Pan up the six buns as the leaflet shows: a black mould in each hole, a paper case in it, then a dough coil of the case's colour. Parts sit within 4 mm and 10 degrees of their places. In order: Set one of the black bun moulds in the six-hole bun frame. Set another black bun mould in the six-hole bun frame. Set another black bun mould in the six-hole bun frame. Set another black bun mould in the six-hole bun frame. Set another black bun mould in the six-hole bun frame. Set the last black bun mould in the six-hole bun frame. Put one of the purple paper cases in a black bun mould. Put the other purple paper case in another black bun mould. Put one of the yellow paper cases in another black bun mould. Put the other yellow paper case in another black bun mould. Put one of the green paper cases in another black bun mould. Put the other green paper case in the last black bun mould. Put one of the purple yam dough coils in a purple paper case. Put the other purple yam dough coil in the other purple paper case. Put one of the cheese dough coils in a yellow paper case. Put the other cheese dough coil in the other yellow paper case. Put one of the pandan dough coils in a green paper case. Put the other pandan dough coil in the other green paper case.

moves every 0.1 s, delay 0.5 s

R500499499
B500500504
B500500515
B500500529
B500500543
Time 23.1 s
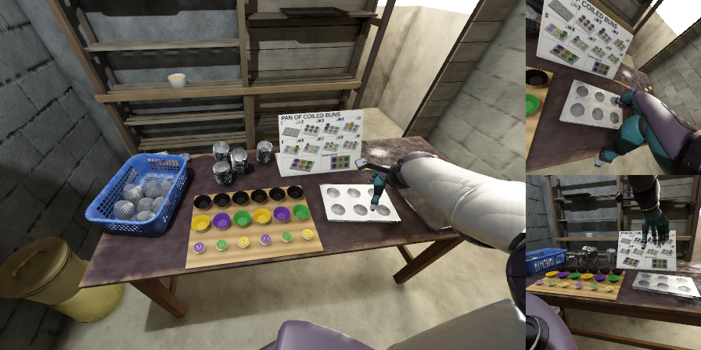C544 R584625356500600500537500593096t515488623i521606624m504606625r487607622l472604602e548532257

B500500555
B500500564
B500500569
B501500572
B501500572
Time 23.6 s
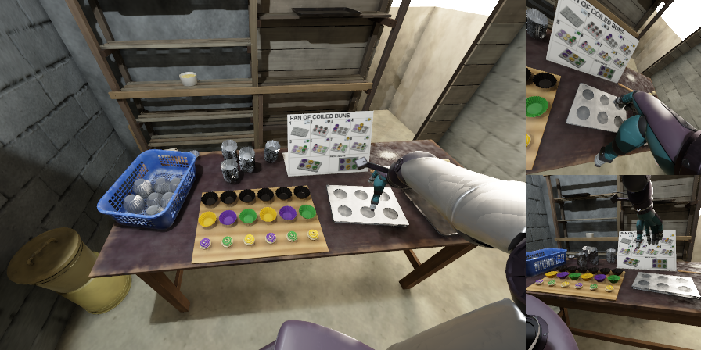C544 R584625356500600500537500593096t515488623i521606624m504606625r487607622l472604602e549532257

B500500569
B500500562
B500500553
B500500541
B500500527
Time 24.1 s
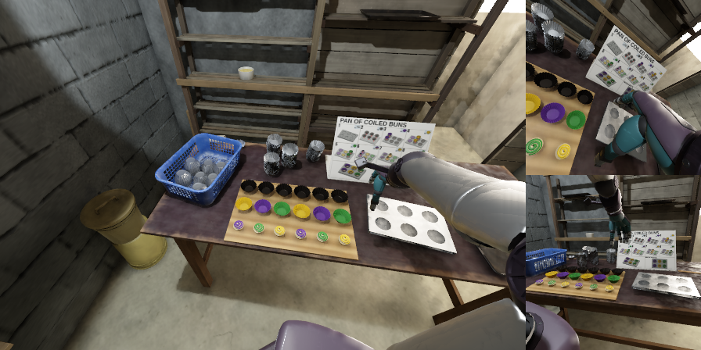C544 R584625356500600500537500593096t515488623i521606624m504606625r487607622l472604602e548532257

B500500512
hold
hold
B500500500
Ri501500500r500495501
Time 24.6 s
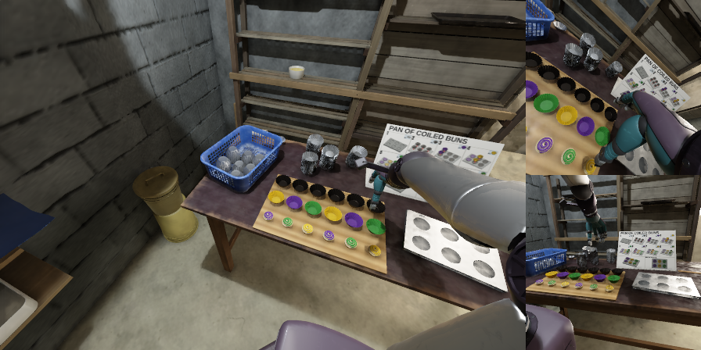C544 R584625356500600500537500593096t515488623i521606624m504606625r487607622l472604602e548532257

Rm501500500r500472499l501485506
Ri502500500m502500500r501440477l505454502
Rr502443452l507438477
Rr506470449l506455454
Rr502494471l504484459
Rr500500493
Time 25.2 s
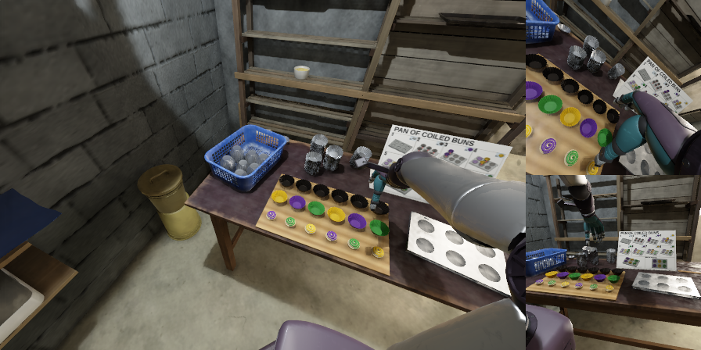C544 R584625356500600500537500593096t515488623i521606624m504606625r487605622l472604602e548532257

Rr500500497l501500495
R502501500500501500500t500505501i500494501m500495500l501501498
R505505503500502500500
R511512508500505500500t500505501m500495500
R519522514500509500500
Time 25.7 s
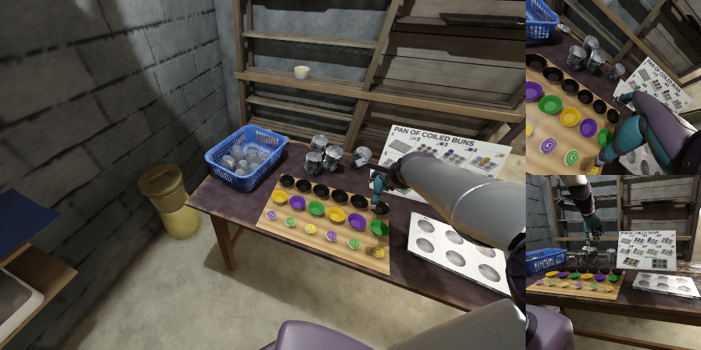C544 R584625356500600500537500593096t515488623i523606624m506606625r490540569l478537566e548532257

R527530519500512500500
R532535523501514500500
R536538525501515500500
R538540526501516499500
R539541526500516499500
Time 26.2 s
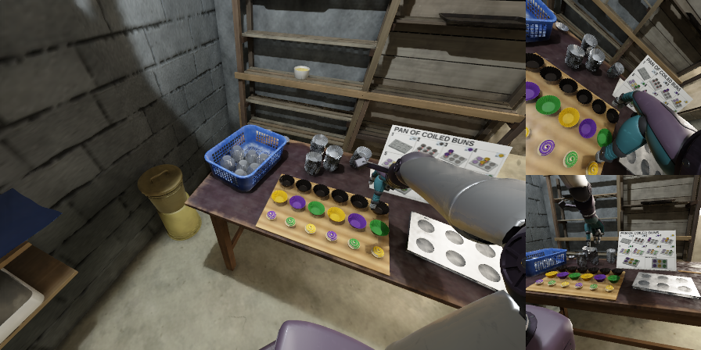C544 R586627357500600500539500592092t515493624i523600625m506601625r491540566l479539560e549532259

R539541526500515499500
R538540523501514499500
R534538520501512500500
R528533515501510500500
R520527511501507500500
